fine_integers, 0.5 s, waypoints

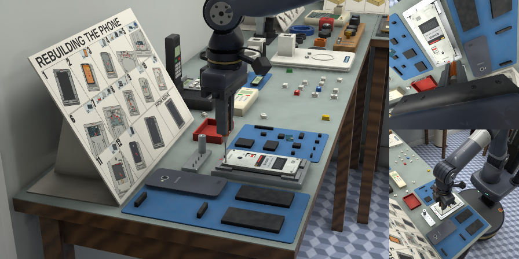R 561 59 98, 0 0 -100, 11 99 0, 13. Base. Camera 254 1055 537, 32 -86 -39, -94 -34 -2
56054,5884,9788,1762,31355,-9,1342,0,0,0

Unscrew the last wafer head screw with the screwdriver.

56054,5723,10167,7697,30454,-12,0,2,-26,4
